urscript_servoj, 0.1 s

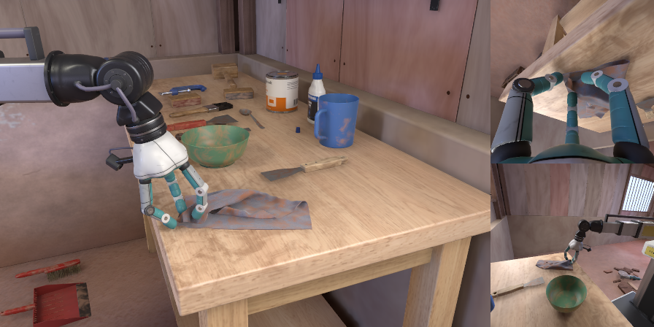R joints 23 85 85 2 -75 -47, 673 -254 23, 25 -7 -97, 89 42 20, 34, tips 0 -25 146, 22 12 147, -22 13 146. Torso joints 661. Camera 575 -876 378, 30 87 -39, 94 -34 -3
servoj([0.3989, 0.085, 0.085, 0.0349, -1.3147, -0.8263])
rq_move(194)
set_thumb([0.000, -0.025, 0.146])
set_index([0.022, 0.012, 0.147])
set_middle([-0.022, 0.013, 0.146])
set_torso([0.661])

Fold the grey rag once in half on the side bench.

servoj([0.3989, 0.083, 0.083, 0.0350, -1.2953, -0.8270])
rq_move(192)
set_middle([-0.023, 0.013, 0.146])
